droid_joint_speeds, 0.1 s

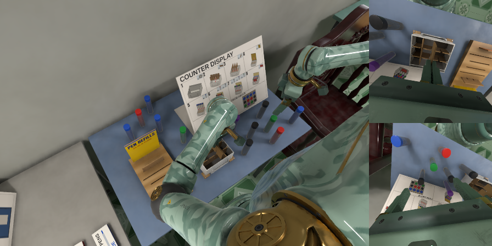R joints 41 61 -67 128 82 -94 57, 329 -244 204, 11 8 -99, -56 83 0, 110. L joints 37 15 -67 98 80 -121 108, 346 40 134, -1 1 -100, 2 100 1, 2. Torso joints 455. Base. Camera 103 323 893, 43 -27 -86, -56 -83 -2

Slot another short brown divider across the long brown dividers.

[-0.01, 0.02, 0.01, -0.01, 0.00, 0.03, -0.04, 0.00, -0.02, -0.04, -0.01, -0.12, -0.10, 0.11, -0.11, 1.00, 0.000, 0.000, 0.000, 0.00]
